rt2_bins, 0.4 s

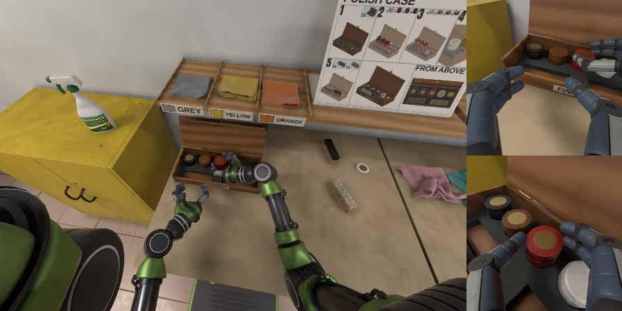R 558 134 866, 67 63 -39, 72 -68 15, 48, tips 0 -33 146, 12 30 146, -12 33 147. L 403 214 890, 92 21 -33, 22 -98 1, 56, tips 0 37 145, 12 -36 147, -12 -36 147. Base. Camera 104 11 1531, 59 9 -80, 14 -99 0

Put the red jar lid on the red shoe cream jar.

0 127 128 124 128 128 128 163 128 128 128 128 128 128 128 128 128 128 128 128 128 128 128 142 128 128 128 128 128 128 128 128 128 128 128 128
